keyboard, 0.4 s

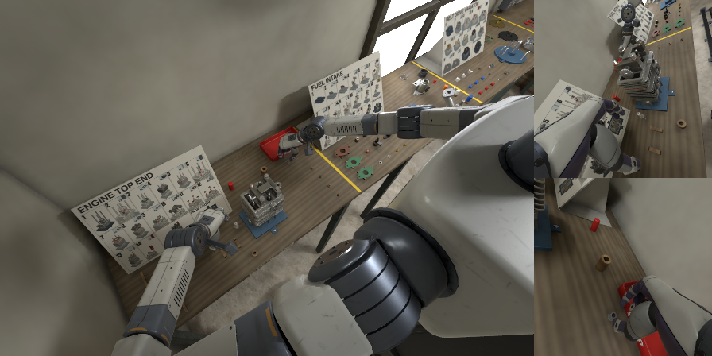R 83 919 694, 0 100 0, -98 0 21, 13, tips 15 27 124, 15 66 125, 6 44 74, -10 40 66, -21 39 59. L -152 781 296, 0 100 0, -22 0 -98, 81, tips 15 2 124, 24 -95 125, 6 -95 125, -10 -40 66, -22 -39 59. Base. Camera 950, 0 84 54, 100 0 0

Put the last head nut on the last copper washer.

R> d3 f2 s3 q8
